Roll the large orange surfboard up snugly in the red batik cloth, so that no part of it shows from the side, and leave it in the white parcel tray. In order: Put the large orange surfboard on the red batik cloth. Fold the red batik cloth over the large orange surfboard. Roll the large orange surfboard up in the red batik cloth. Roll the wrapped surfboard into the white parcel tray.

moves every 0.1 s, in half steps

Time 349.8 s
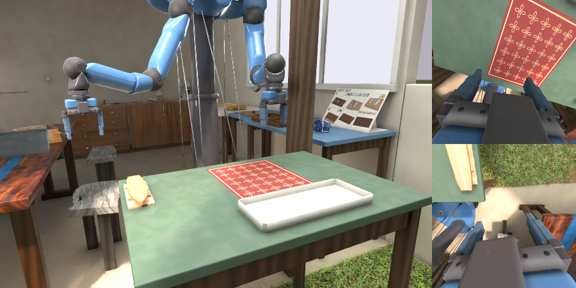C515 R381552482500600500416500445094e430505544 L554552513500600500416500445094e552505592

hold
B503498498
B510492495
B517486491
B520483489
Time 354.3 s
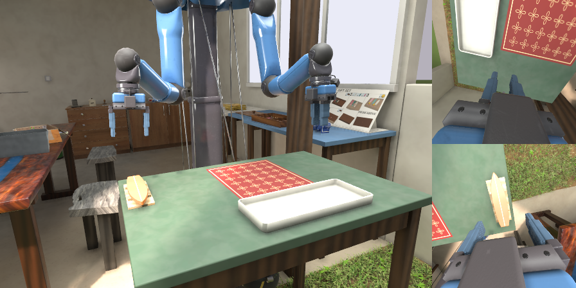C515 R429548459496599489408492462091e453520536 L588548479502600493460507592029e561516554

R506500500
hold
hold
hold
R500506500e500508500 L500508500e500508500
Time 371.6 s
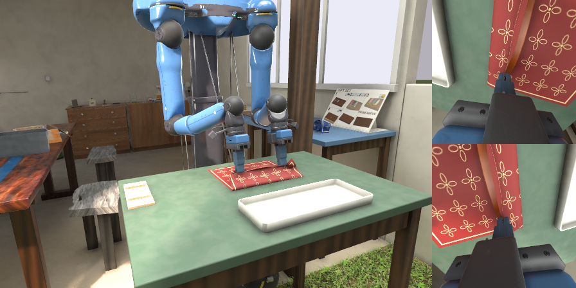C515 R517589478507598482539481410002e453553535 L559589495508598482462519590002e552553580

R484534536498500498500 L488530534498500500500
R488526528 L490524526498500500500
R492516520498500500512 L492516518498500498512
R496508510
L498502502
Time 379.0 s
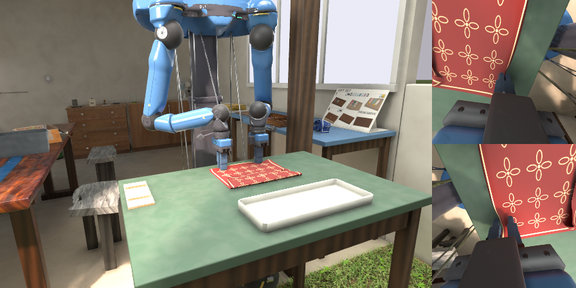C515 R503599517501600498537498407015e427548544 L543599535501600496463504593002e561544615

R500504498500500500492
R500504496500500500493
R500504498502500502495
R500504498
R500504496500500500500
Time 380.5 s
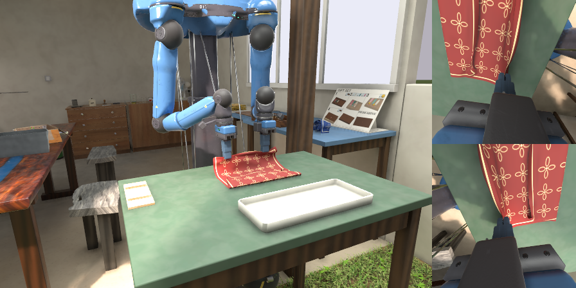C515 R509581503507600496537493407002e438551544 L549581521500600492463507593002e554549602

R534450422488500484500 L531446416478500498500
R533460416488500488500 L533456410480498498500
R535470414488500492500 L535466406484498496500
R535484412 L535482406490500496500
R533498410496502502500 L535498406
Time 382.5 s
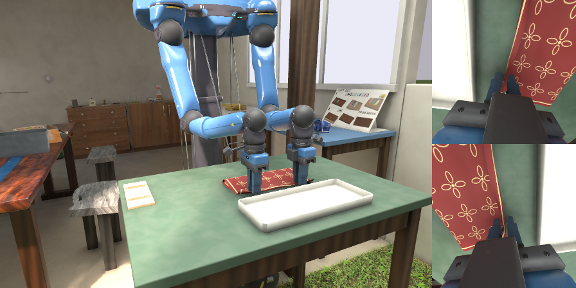C515 R528597454500600500538500407018e474547513 L570597470500600500463501593018e557547548

hold
hold
hold
hold
R500484500 L500484500
R498468498500500500508 L500468498500500500507
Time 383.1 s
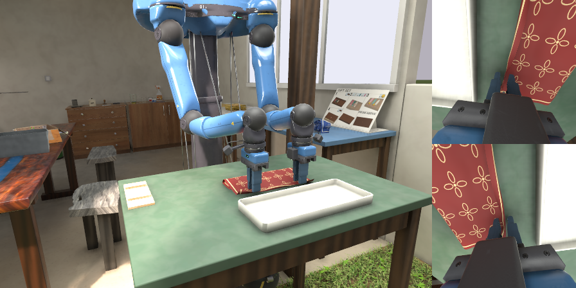C515 R528594454500600500538500407018e474547513 L570594469500600500463501593018e557547548

R490456494 L488458502
R476452492500500500528 L472460510500500500524
R458460490 L450474522
R442474490498500500540 L432490530502500500535
R434480490494500498531 L424500536
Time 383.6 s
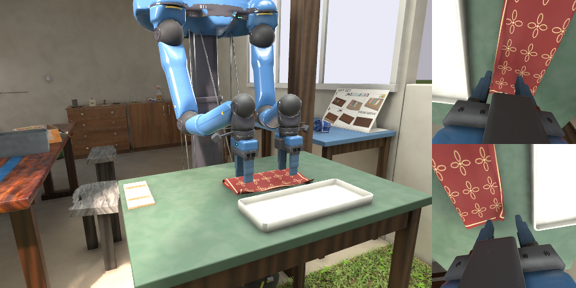C515 R517584452501600499538498407056e471548513 L557588474501600500463500593059e554548551

R434482488492500494537 L424500536500498500524
R436482488492500494500 L424502536
R438482488492500498516 L428502534500500502511
R452488490494500500500 L444502524
R468492492496500500500 L462502516
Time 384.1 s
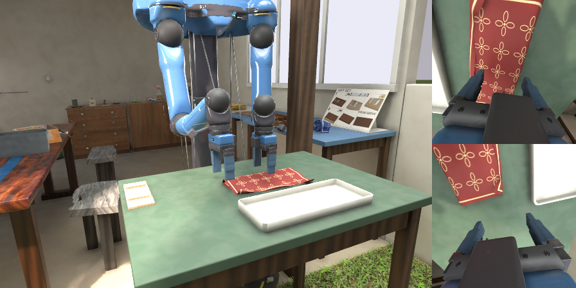C515 R502580449505600492537491408094e463550518 L539588483501600499462501593084e550551559

R486496496498500500500 L482500508
hold
R500500500 L500500500
hold
L500500500
L500508502
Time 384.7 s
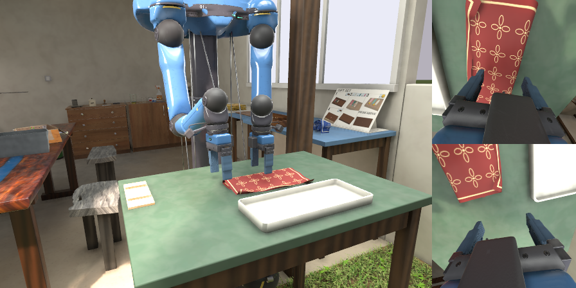C515 R500580448504600491537490408094e462551519 L538588483500600500462500593084e550551559

L500518502
L500526502500498500500
L500530502
L498530502
L498524502
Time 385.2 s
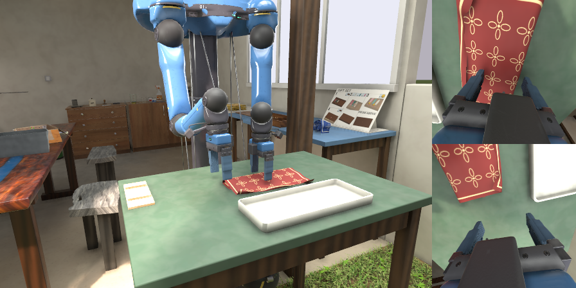C515 R501580448504600491537490408094e462551519 L538595484500600500462500592084e550551561

L500516500
L500510500
L500506500
hold
hold
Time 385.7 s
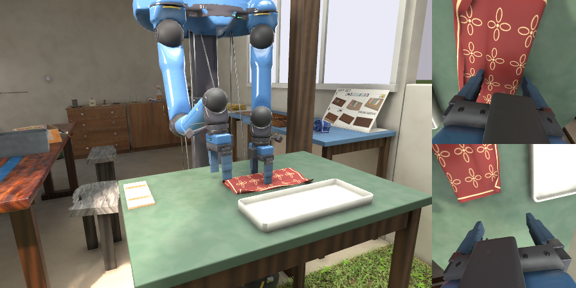C515 R501580448504600491537490408094e462551519 L538598484500600500462500592084e550551562

L500498500500500500460
L500498500500500500460
L500498500500500500460
hold
L500500500500500500460
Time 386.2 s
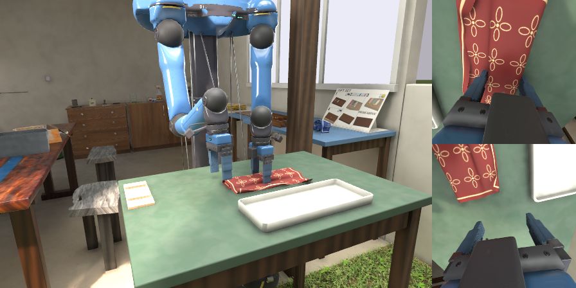C515 R500580448504600491537490408094e462551519 L538598484500600500462500592065e550551562

L500500500500500500490
L500502500500500500490
L500502500500500500490
hold
hold
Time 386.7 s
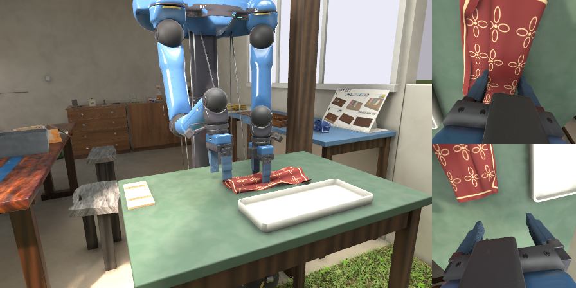C515 R500580448504600491537490408094e462551519 L538598484500600500462500592064e550551561

hold
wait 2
L502490500
L502478496
L506464482
L512454468
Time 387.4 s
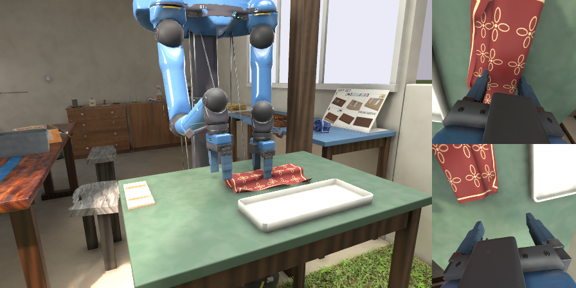C515 R501580448504600491537490408094e462551519 L539592481500600500462500592064e550551559

L520456452
L528466434
L532482422
L534496418
L533502416
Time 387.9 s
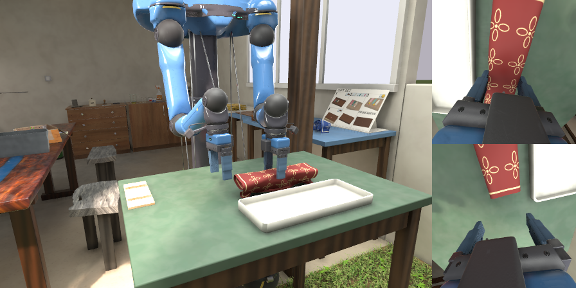C515 R501580448504600491537490408094e462551519 L547587461500600501462499592064e550545541

L533502416498498500500
L534504418
L532506420
L532506422
L530508424
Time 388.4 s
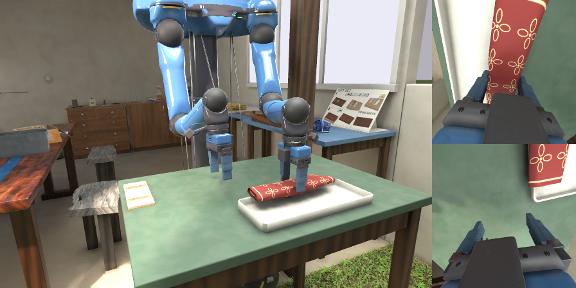C515 R501580448504600491537490408094e462551519 L556588439500600501461499592064e554533521

L526516436
L520524450
L512528468
L508528480
L504522490
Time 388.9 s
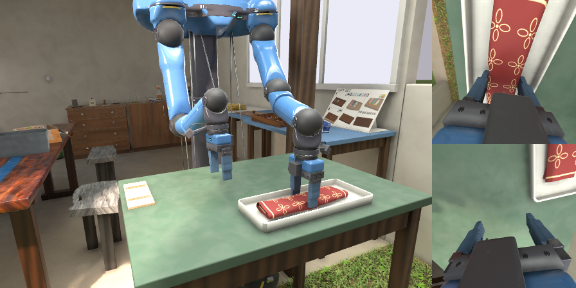C515 R501580448504600491537490408094e462551519 L561595429500600500461500592064e556519507

L502512496
hold
hold
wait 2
L500502500500500500516
hold
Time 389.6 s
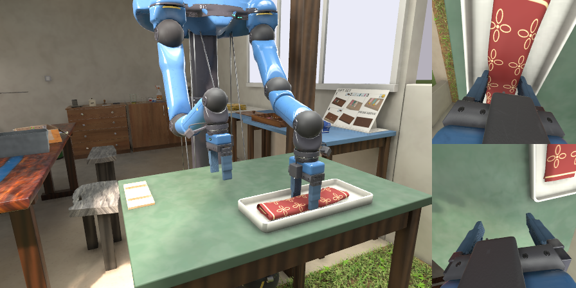C515 R500580448504600491537490408094e462551519 L561596429500600500461500592065e556518506

hold
hold
hold
hold
L498492500
L500480500
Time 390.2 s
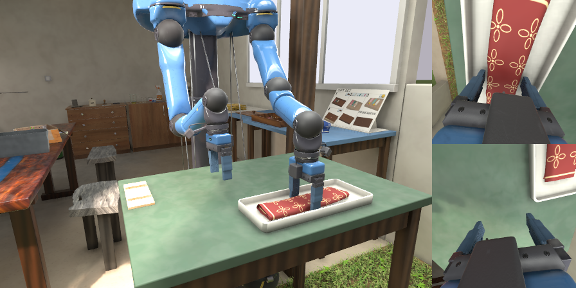C515 R501580448504600491537490408094e462551519 L561596429500600500461500592080e556518506

L502464504
L506446508
L518442522500500500503
L536448542
L548458558502500500507
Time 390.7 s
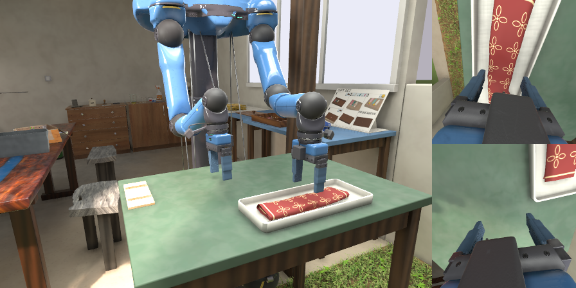C515 R500580448504600491537490408094e462551519 L565583434500600499461501592080e558526514

L558462568
L560464570500500500510
L560466570
L560466570494500498503
L562464566484500494500
